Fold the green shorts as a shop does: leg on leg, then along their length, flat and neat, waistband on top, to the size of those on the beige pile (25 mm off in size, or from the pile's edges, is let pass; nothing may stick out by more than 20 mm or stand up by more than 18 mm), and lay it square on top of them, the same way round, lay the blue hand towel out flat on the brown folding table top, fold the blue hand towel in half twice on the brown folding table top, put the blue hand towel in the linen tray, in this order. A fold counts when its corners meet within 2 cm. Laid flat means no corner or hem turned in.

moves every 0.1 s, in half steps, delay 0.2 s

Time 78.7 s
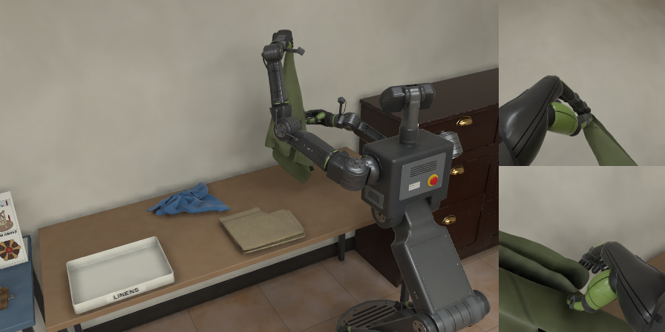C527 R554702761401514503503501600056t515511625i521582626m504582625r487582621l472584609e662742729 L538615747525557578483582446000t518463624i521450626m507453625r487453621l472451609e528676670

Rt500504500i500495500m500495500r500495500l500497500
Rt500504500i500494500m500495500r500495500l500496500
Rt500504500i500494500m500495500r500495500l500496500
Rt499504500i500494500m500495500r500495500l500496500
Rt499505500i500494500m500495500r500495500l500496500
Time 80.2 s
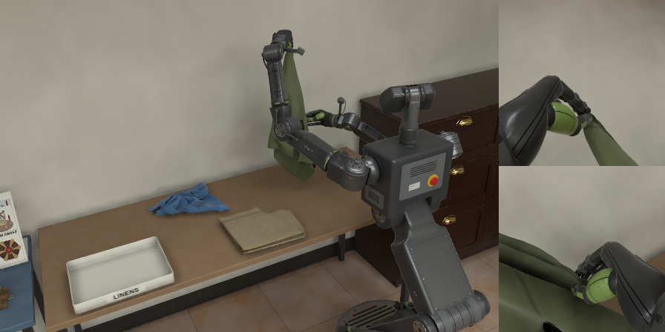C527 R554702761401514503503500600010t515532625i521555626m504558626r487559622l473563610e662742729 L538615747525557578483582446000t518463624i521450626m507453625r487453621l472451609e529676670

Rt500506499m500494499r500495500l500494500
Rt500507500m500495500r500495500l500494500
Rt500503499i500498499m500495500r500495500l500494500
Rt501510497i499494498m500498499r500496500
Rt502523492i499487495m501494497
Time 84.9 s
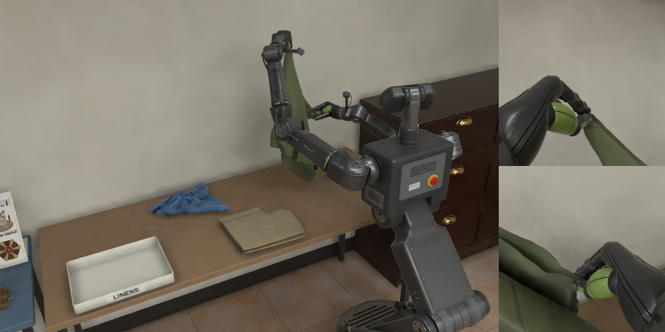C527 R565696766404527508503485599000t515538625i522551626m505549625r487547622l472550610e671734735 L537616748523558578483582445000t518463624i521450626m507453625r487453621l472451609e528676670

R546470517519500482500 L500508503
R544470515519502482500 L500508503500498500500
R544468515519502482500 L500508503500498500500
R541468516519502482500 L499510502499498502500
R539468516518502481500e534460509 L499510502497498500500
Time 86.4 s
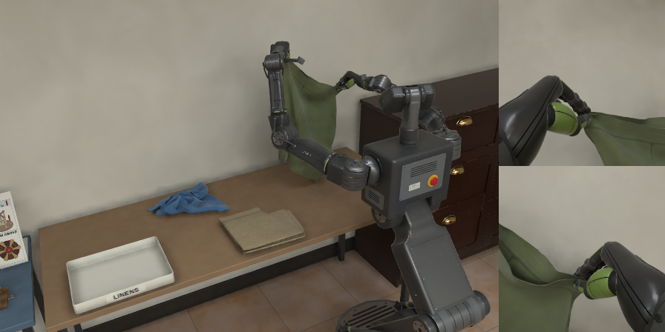C527 R597673782430561537486438577000t515538625i522551626m505549625r487547622l472550610e696706741 L534629753517561577487579440000t518463624i521450626m507453625r487453621l472451609e525686670

R531456515521502481500 L497536503
R530452514521502481500 L499534502
R530450514519502482500e512462494 L499538502497498500500
R528452513519502482500 L497540503
R527458511518500484500 L497536503499498502500
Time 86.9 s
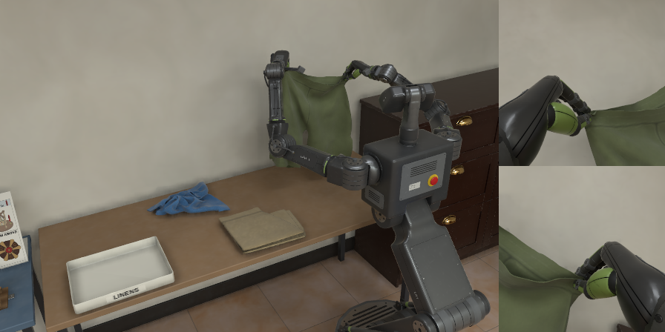C527 R605662787443565549474428565000t515538625i522551626m505549625r487547622l472550610e700697741 L534639755516562577487578439000t518463624i521450626m507453625r487453621l472451609e522695669

R522464508515500484500 L497532503499498502500
R516470505513502487500 L499526502
R510476500510502490500 L501520498
R506486499 L503508497
R503494497503500500500 L500502497
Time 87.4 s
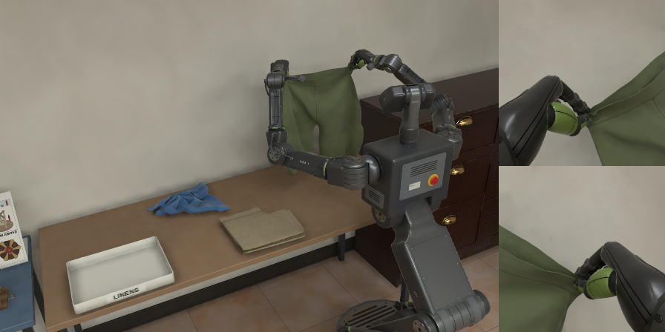C527 R612652791453565560464424554000t515538625i522551626m505549625r487547622l472550610e702689739 L533649756514564576488577437000t518463624i521450626m507453625r487453621l472451609e521703668

hold
Rm500491495
hold
hold
hold
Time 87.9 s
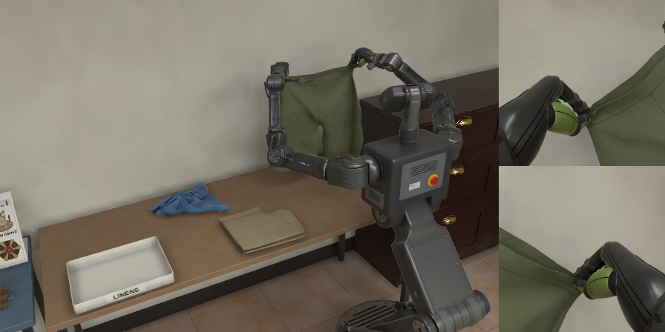C527 R612651791455564562462423552000t515538625i522551626m504549625r487547622l472550610e702688739 L533651756514564576488577437000t518463624i521450626m507453625r487453621l472451609e521704667

hold
hold
hold
hold
hold
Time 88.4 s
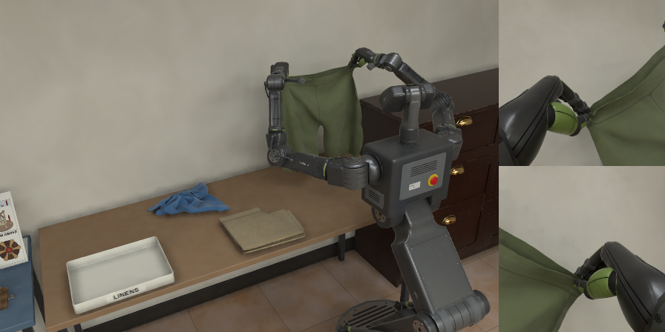C527 R612651791454564562462423552000t515538625i522551626m503549625r487547622l472550610e702688739 L533651756514564576488577437000t518463624i521450626m507453625r487453621l472451609e521704667

hold
hold
hold
hold
hold
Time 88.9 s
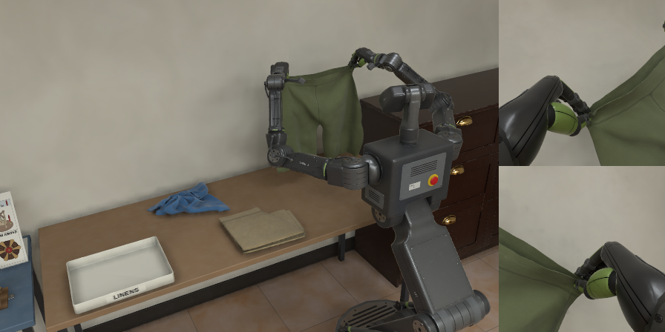C527 R612651791454564562462423552000t515538625i522551626m503549625r487547622l472550610e702688739 L533651756514564576488577437000t518463624i521450626m507453625r487453621l472451609e521704667

hold
hold
hold
hold
hold
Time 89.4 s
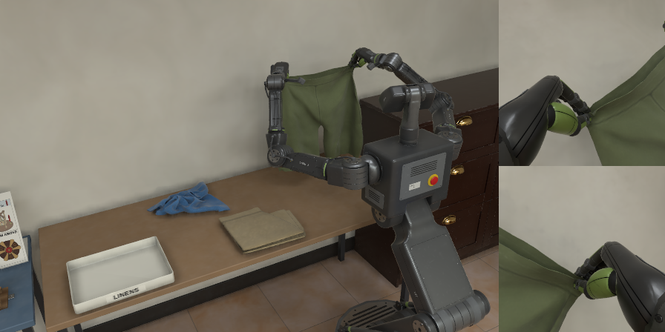C527 R612651791454564562462423552000t515538625i522551626m503549625r487547622l472550610e702688739 L533651756514564576488577437000t518463624i521450626m507453625r487453621l472451609e521704667

hold
hold
hold
hold
hold
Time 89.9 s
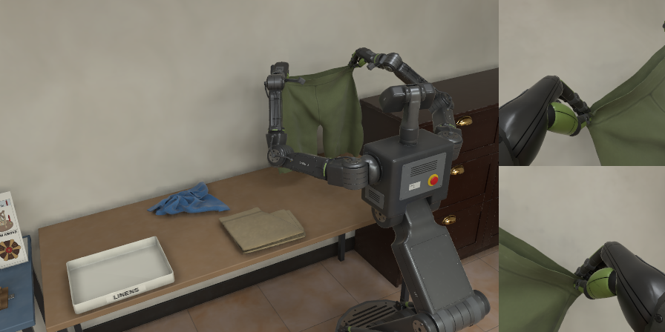C527 R612651791454564562462423552000t515538625i522551626m503549625r487547622l472550610e702688739 L533651756514564576488577437000t518463624i521450626m507453625r487453621l472451609e521704667

hold
hold
hold
hold
hold
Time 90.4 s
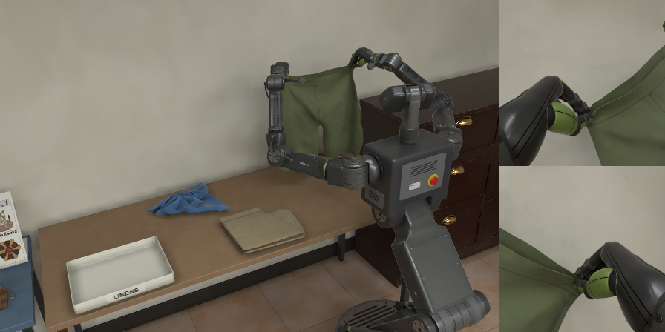C527 R612651791454564562462423552000t515538625i522551626m503549625r487547622l472550610e702688739 L533651756514564576488577437000t518463624i521450626m507453625r487453621l472451609e521704667

hold
hold
hold
hold
hold
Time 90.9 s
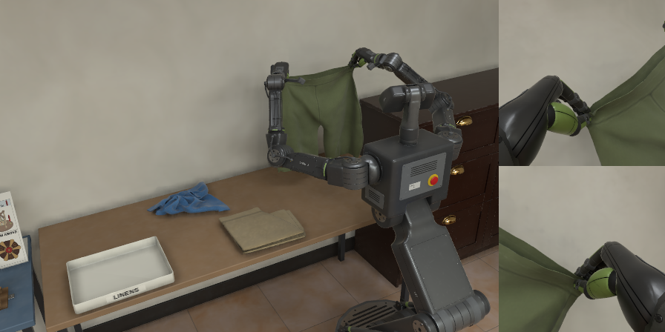C527 R612651791454564562462423552000t515538625i522551626m503549625r487547622l472550610e702688739 L533651756514564576488577437000t518463624i521450626m507453625r487453621l472451609e521704667

hold
hold
hold
hold
hold
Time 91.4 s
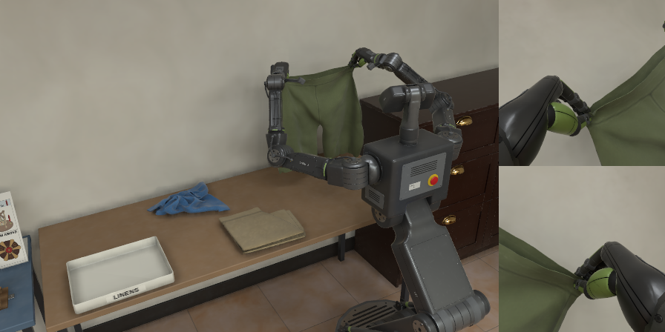C527 R612651791454564562462423552000t515538625i522551626m503549625r487547622l472550610e702688739 L533651756514564576488577437000t518463624i521450626m507453625r487453621l472451609e521704667

hold
hold
hold
hold
hold
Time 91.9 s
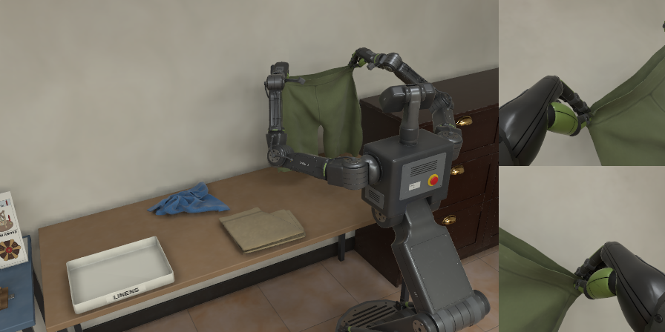C527 R612651791454564562462423552000t515538625i522551626m503549625r487547622l472550610e702688739 L533651756514564576488577437000t518463624i521450626m507453625r487453621l472451609e521704667

hold
hold
hold
hold
hold
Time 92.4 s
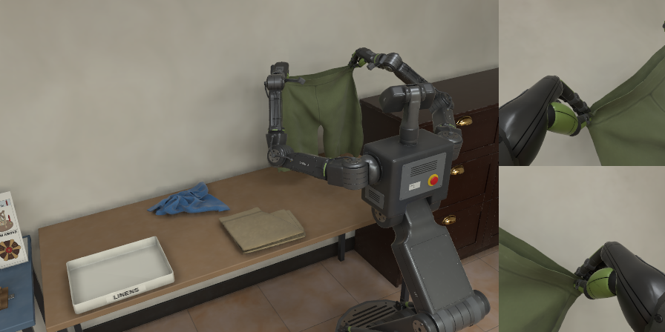C527 R612651791454564562462423552000t515538625i522551626m503549625r487547622l472550610e702688739 L533651756514564576488577437000t518463624i521450626m507453625r487453621l472451609e521704667

hold
hold
hold
hold
hold
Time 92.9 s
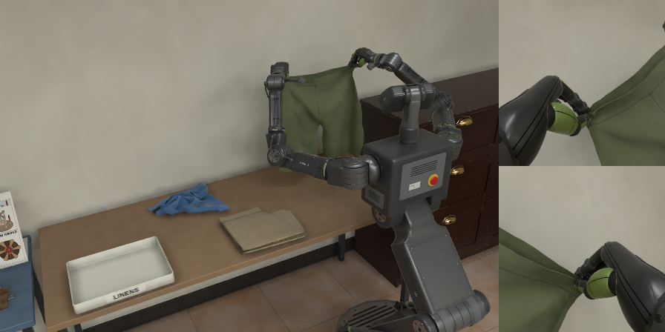C527 R612651791454564562462423552000t515538625i522551626m503549625r487547622l472550610e702688739 L533651756514564576488577437000t518463624i521450626m507453625r487453621l472451609e521704667

hold
hold
hold
hold
hold
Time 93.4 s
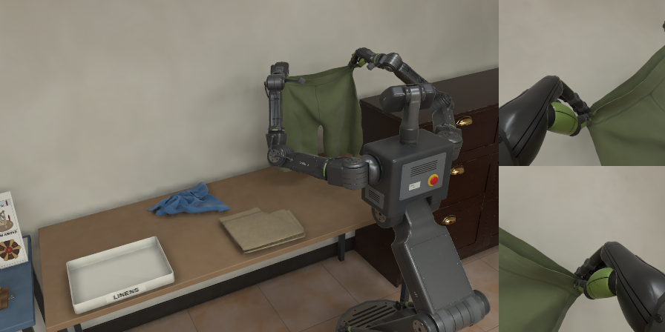C527 R612651791454564562462423552000t515538625i522551626m503549625r487547622l472550610e702688739 L533651756514564576488577437000t518463624i521450626m507453625r487453621l472451609e521704667

hold
hold
hold
hold
hold
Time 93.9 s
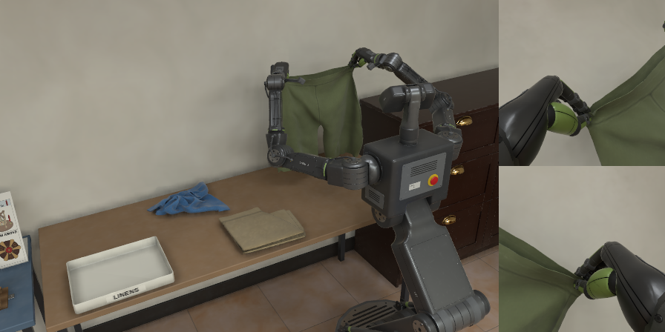C527 R612651791454564562462423552000t515538625i522551626m503549625r487547622l472550610e702688739 L533651756514564576488577437000t518463624i521450626m507453625r487453621l472451609e521704667

hold
hold
hold
hold
hold
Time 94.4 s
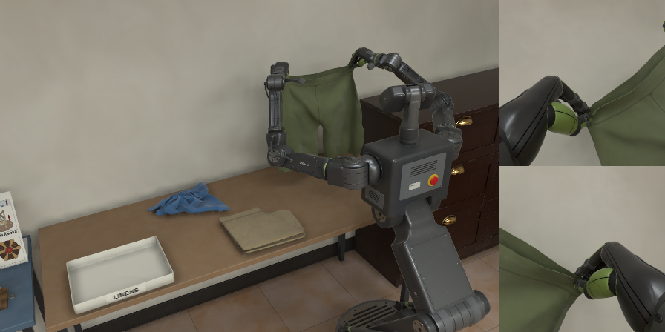C527 R612651791454564562462423552000t515538625i522551626m503549625r487547622l472550610e702688739 L533651756514564576488577437000t518463624i521450626m507453625r487453621l472451609e521704667

hold
hold
hold
hold
hold
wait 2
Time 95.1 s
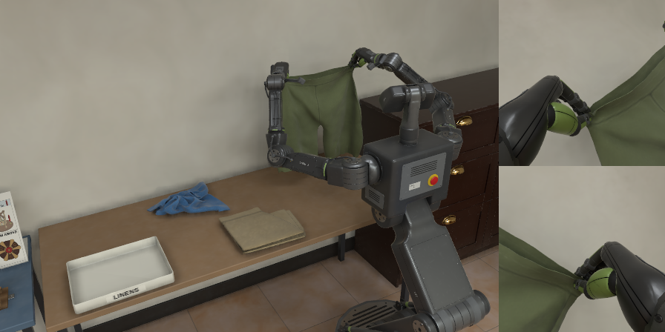C527 R612651791454564562462423552000t515538625i522551626m503549625r487547622l472550610e702688739 L533651756514564576488577437000t518463624i521450626m507453625r487453621l472451609e521704667

hold
hold
hold
hold
hold
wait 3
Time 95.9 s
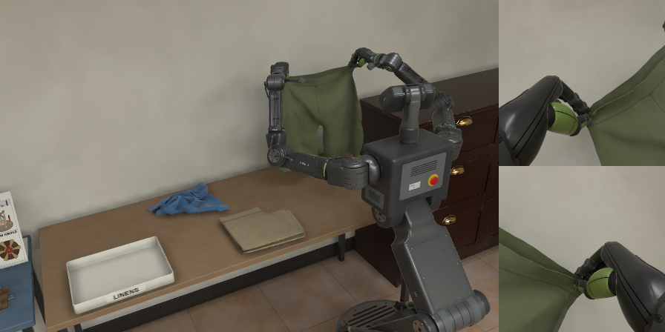C527 R612651791454564562462423552000t515538625i522551626m503549625r487547622l472550610e702688739 L533651756514564576488577437000t518463624i521450626m507453625r487453621l472451609e521704667

hold
hold
hold
hold
hold
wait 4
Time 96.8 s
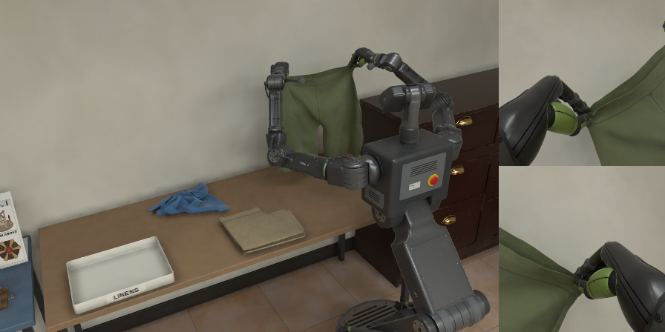C527 R612651791454564562462423552000t515538625i522551626m503549625r487547622l472550610e702688739 L533651756514564576488577437000t518463624i521450626m507453625r487453621l472451609e521704667

hold
R500496500 L501496498
R494496511 L494494508500498500500
R488496524502498501500 L484494520500496500500
R481498539 L477498535502494501500
R478500549502498501500 L472500547503494500500
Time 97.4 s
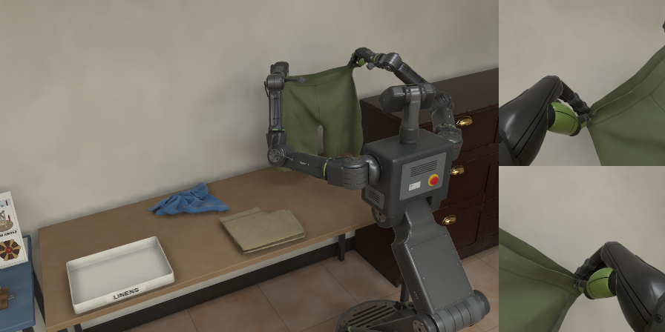C527 R612651792454564562462423552000t515538625i522551626m503549625r487547622l472550610e701688739 L532651757514564576489577437000t518463624i521450626m507453625r487453621l472451609e521703668

R476502552503496503500 L468502549503492500500
R476504552505496504500 L467506548504492501500
R478506552 L468506546504492501500
R478508552505498504500 L471508546506492499500
R477512554505498504500 L472512550506494499500
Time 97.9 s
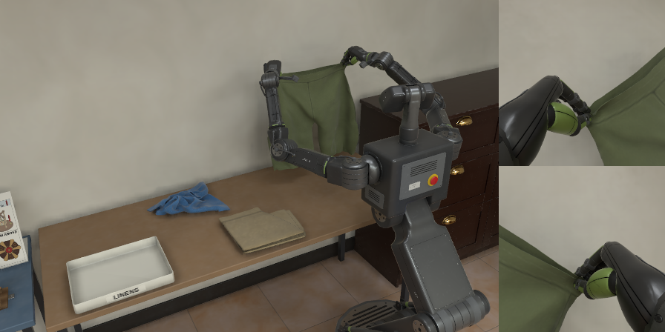C527 R606651804452563561462422550000t515538625i522551626m503549625r487547622l472550610e693689741 L525652769510563577492578438000t518463624i521450626m507453625r487453621l472451609e525700672

R478520552505498504500 L473518553506496499500
R482528547505498504500e473506501 L476524545504496501500
R487532538505496504500 L482532535504496501500
R495530519 L493530515
R503530500500498500500 L501528496502498501500
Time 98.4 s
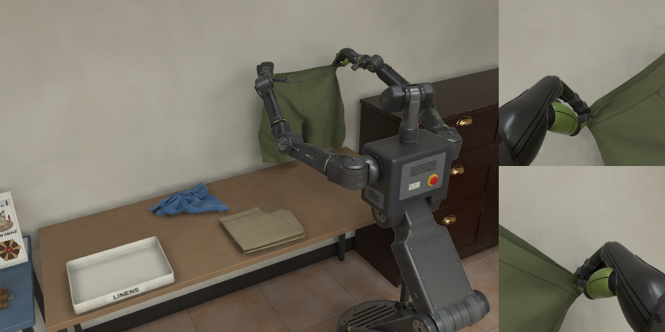C527 R598657821448559562463419546000t515538625i522551626m503549625r487547622l472550610e684690742 L516657785507559580495580441000t518463624i521450626m507453625r487453621l472451609e531696678

R511530483498496496500 L506530479497498500500
R516532471497494495500 L511532468494500501500
R519532464495494496500 L514530460494502501500
R522530461497494497500 L517528457494502501500
R524526455497492497500 L519528451494504501500
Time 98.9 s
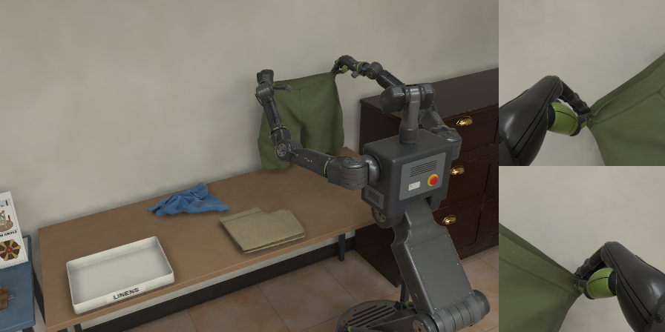C527 R598667821447560560460420545000t515538625i522551626m503548625r487547622l472550610e687695742 L517666784505560580496580440000t518463624i521450626m507453625r487453621l472451609e529705676

R529524449497490497500 L523528444497506500500
R532526441497490497500 L525526438497506500500
R533526437497490497500 L525524435497506500500e476538457
R531526433498488499500 L527526435497506500500
R530528432498488499500 L532532436496508499500
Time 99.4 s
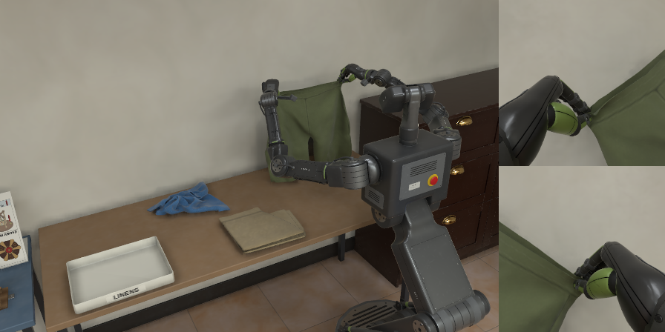C527 R604675808444563554455422544000t515538625i522551626m503548625r487547622l472550610e701703741 L522675772508563578493578438000t518463624i521450626m507453625r487453621l472451609e523718668

R531534433497488497500 L533538437496508499500
R533534434497488497500 L530542434497508500500
R533538431498486499500 L530542432497508500500
R531544430498486499500 L530542429497508500500
R533546431497486497500 L530544429497510500500
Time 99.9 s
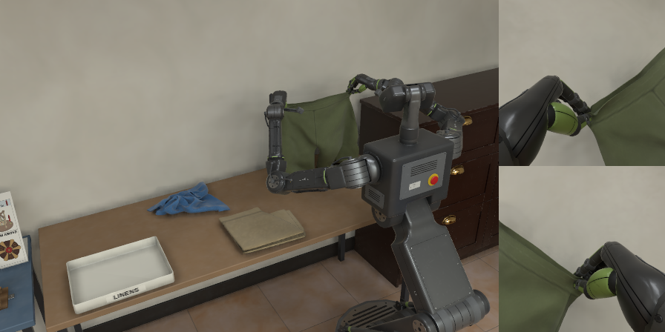C527 R612684791440564547449424540000t515539625i522551626m503548625r487547622l472550610e717708735 L530684755512564576490577437000t518463624i521450626m507453625r487453621l472451609e518729655

R531546433497486497500 L530548432497510500500
R529548436498488499500 L530550432497508500500
R530550437498488499500 L530552432496508502500
R530550434498486496500 L529550433496510502500
R531550433498486496500 L527550435496510499500
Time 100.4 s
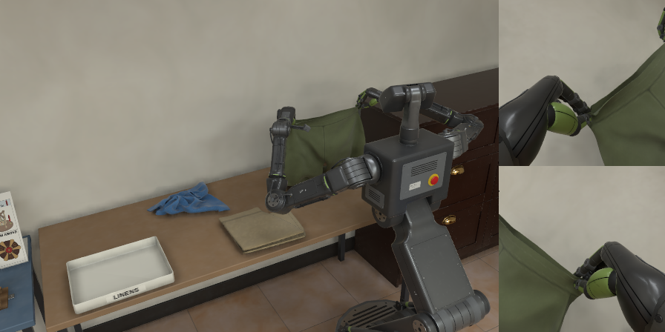C527 R620697773436566539444425534000t515539625i522551626m503548625r487547622l472550610e733711724 L539697736517565574485576436000t518463624i521450626m507453625r487453621l472451609e516740637

R531550433497488497500 L527548435496508499500
R530552434497488497500 L527550435496508502500
R530554434498488496500 L528552437496510502500
R532556436498488496500 L527554442496510502500e523528431
R526556439498488496500 L526552439496510502500
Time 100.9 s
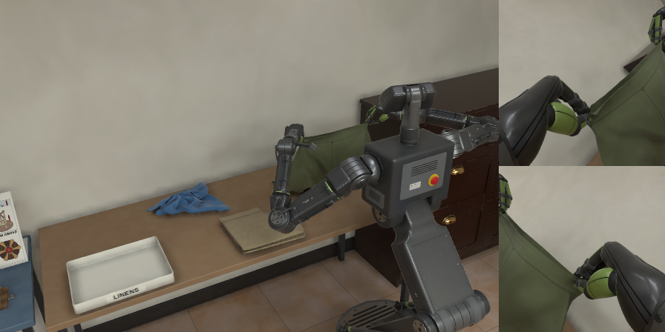C527 R628711756433568531439426529000t515539625i522551626m503548625r487547622l472550610e746708710 L546711719522567570480574436000t518463624i521450626m507453625r487453621l472451609e518747616

R522554441498488496500 L526550436496510502500
R521554442498490496500 L523552436496510502500
R523558444498490496500 L522556438494508501500
R523562444498494496500 L521560442494504501500
R524566445498498496500 L519564448496502502500
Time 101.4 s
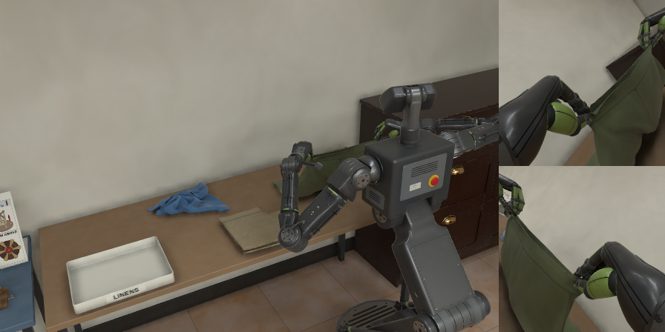C527 R636726740433570523434429523000t515539625i522551626m503548625r487547622l472550610e754700698 L553726703527569567473572436000t518463624i521450626m507453625r487453621l472451609e527754596

R523568449498500496500e507484482 L518566453495502503500
R523572452498500496500 L518564458
R522572454497500495500 L517566460495500503500
R519570454497500495500 L516570459493500502500
R516566459498502493500 L516568461494498501500
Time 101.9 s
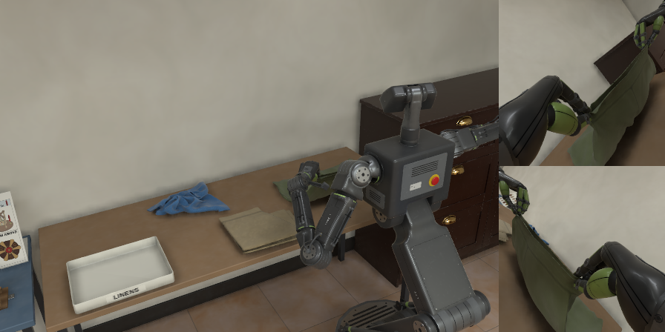C527 R642742727434572521432430522000t515539625i522551626m503548625r487547622l472550610e756696692 L559741690528572564471569434000t518463624i521450626m507453625r487453621l472451609e546760579

R513566462498504493500 L518566465494494501500
R512566466498506493500 L516566467493494502500
R511566470497508495500 L515564469493494502500
R511564473497508495500 L513564472493492502500
R512558476498508493500 L512560476495492503500e562494478
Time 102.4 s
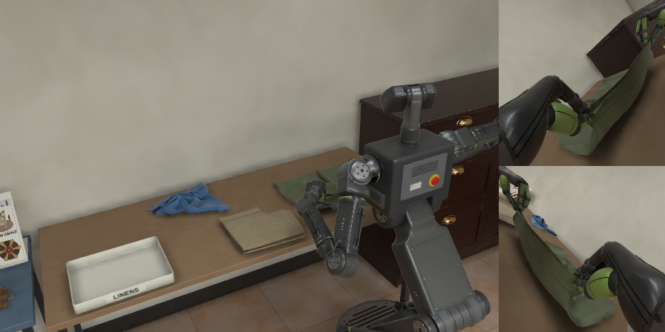C527 R647762715438575522429434526000t515539625i522551626m503548625r487547622l472550610e755700695 L564762679525575561472566430000t518463624i521450626m507453625r487453621l472451609e566759566

R510552478498508493500 L509556479495492503500
R506546479498506493500 L507550482493492502500
R503540484497504495500 L504542488493494502500
R500534490497504495500 L502534491494496501500
R498524496498504496500 L501524493
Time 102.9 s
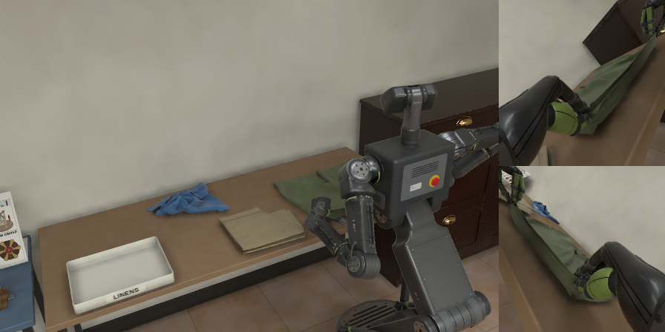C527 R650778708444579525428438532000t515539625i522551626m503548625r487547622l472550610e753709699 L568777673518579559476562425000t518463624i521450626m507453625r487453621l472451609e581757560

R498516499 L501516496497498500500
R500508500
hold
hold
hold
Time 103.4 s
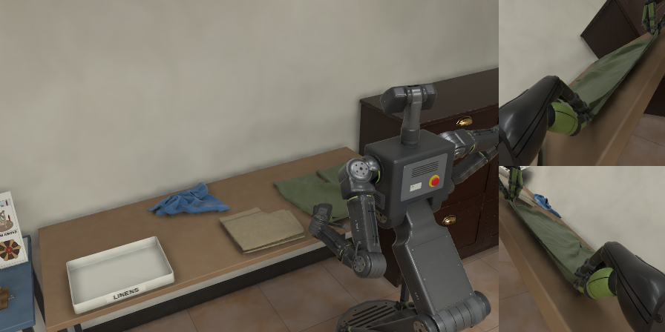C527 R650784707446580525428440535000t515539625i522551626m503548625r487547622l472550610e752713700 L569784671516580557478559423000t518463624i521450626m507453625r487453621l472451609e585756559

Rt504534483 L497502500t501470486
Rt503523490i498488495m501498498r500505501l499505500 Lt500479491i499512494m497502497r499495501l499495501
Rt501502497i499504499m501511500r500513501l499514501 Lt498498498i500495499m497490500r500489501l499487501
Rt500487499i499515500m501519500r500521500l500520500 L497500503t497512500i499484500m498482500r499480501l500481500
Rt500484500i499516500l501516500 Lt497515501i499483499m499484500r500485500
Rt500484501i500515499m500512500l501508499 Lt498515502i499484500m499486500r501492499l501493499
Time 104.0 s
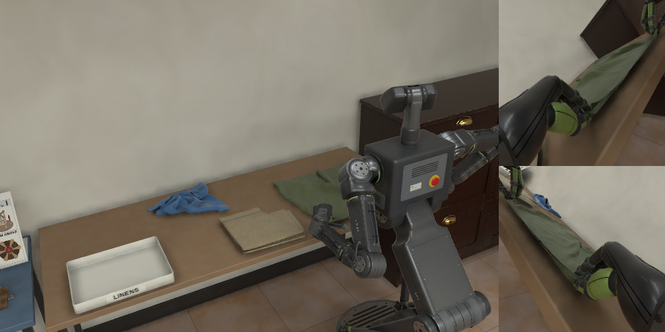C527 R650784707446580525428441535000t515539624i521555626m504554625r487555623l471558610e752713700 L568784671516581557478559423000t517461623i522446626m505448625r487445622l471442610e585756559

Rt500493500i500506499m500505500r500504499l501504499 Lt499506501i500494500r501495499l501495500
Rt500499500 Lt500501500
Rr500501500 Lm500499500
Rt500500501 Li500501500
hold
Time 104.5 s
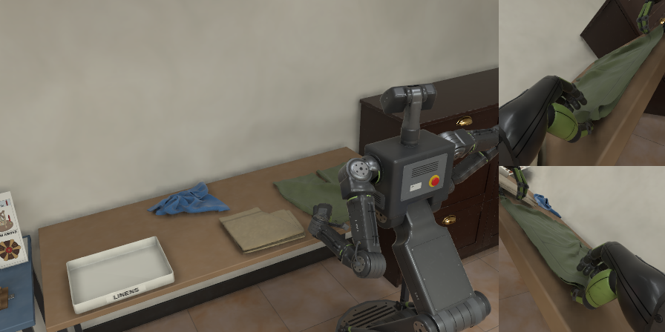C527 R650784707446580525427441535030t515524624i521570625m504570625r487570622l473572609e752713700 L568784671516581557478559423031t515476624i521430625m504430625r488430621l473429610e584756559

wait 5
R495500503 L496500502
R493502505t500499500 L492502504
hold
hold
Rt500498500 L499498502
hold
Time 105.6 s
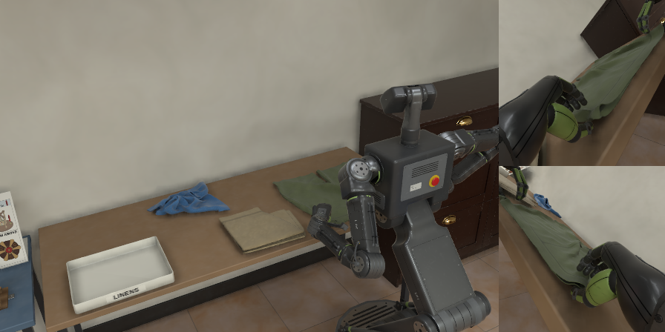C527 R650785707446580525427441535029t515525624i521570625m504570625r487570622l473572609e752714701 L568784671516581557478559423031t515476624i521431625m504430625r488430621l473428610e584756560

R500500500t500497500 L498500499
R505498497500500497500 L499500494
R511496493500498497500 L497500487497502500500
R518496494498496499500 L494496482497504500500
R524494496498494499500 L488494480497506500500
R526494500498492496500t500501500 L482494481497506500500
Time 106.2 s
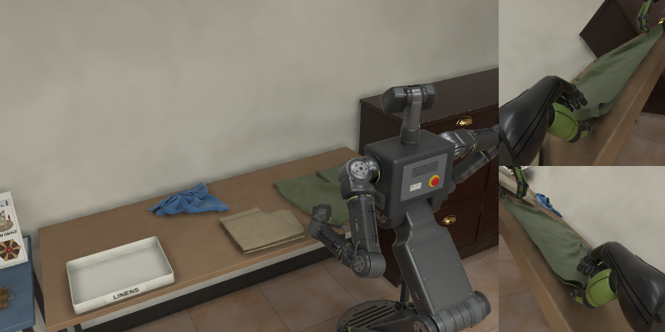C527 R652784706447581525426442534031t515523624i521570625m504570625r487570622l473572609e752712700 L567784669517581556477558422031t515476624i521431625m504430625r488430621l473428610e584755559

R526492506498492496500 L478494482496508502500
R526484513497492495500 L472488487493510502500
R525476517496490492500 L468480489492510504500
R523468519496488489500 L463468488491510505500
R521460522496488489500 L462460490489512504500
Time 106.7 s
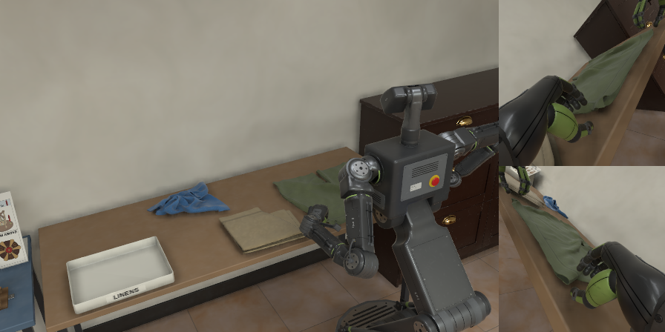C527 R660781707449584519422445530031t515524624i521570625m504570625r487570622l473572609e755702695 L562781664519584551470554422031t515476624i521431625m504430625r488430621l473428610e577752556

R517452524496488486500 L467456496486512504500
R511450524497488485500 L471452504485512506500
R503448531495488483500 L472450516485512509500
R498444540494488482500e477430510 L470448527484512510500
R493444546495490481500 L468446536484512510500
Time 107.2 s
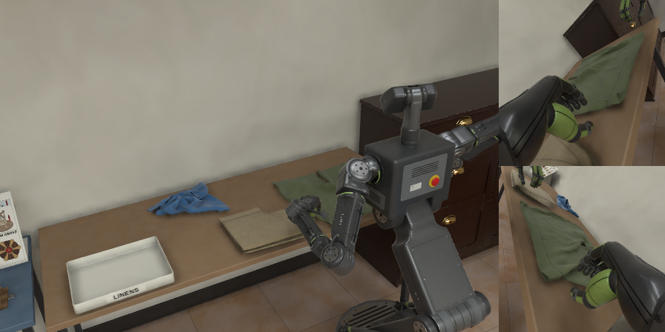C527 R665770713458590511412457521031t515524624i521570625m504570625r487570622l473572609e756686688 L553770663519590538458543420031t515476624i521431625m504430625r488430621l473428610e558746556

R490442551497490482500 L469444542485510509500
R484442551497490485500 L471440546487510507500
R480442553497490487500 L472438547487510507500
R481450546497492487500 L477446544488508506500
R484460536498494490500 L484460536491506505500
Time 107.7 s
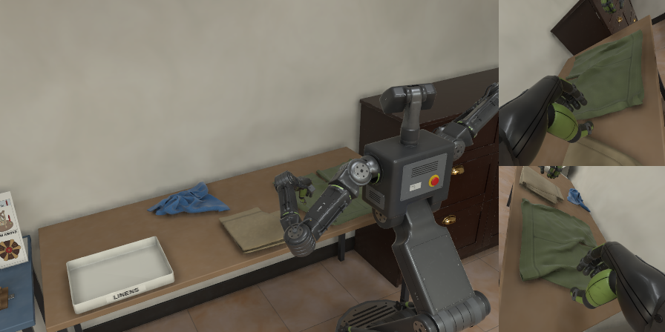C527 R663755725474596504405473513031t515524624i521570625m504570625r487570622l473572609e744663695 L545755673515596523447527420031t515476624i521431625m504430625r488430621l473428610e529735570

R491476521 L494478521
L501490506
hold
L501498498
hold
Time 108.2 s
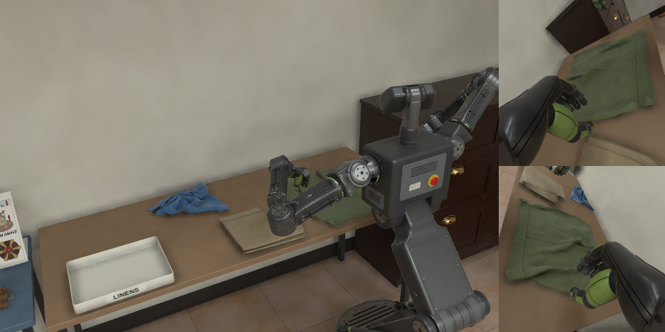C527 R661748732479598502403479510031t515524624i521570625m504570625r487570622l473572609e731651699 L542748679512598517443521420031t515476624i521431625m504430625r488430621l473428610e515721580

hold
hold
L502500501
R503498500
hold
hold
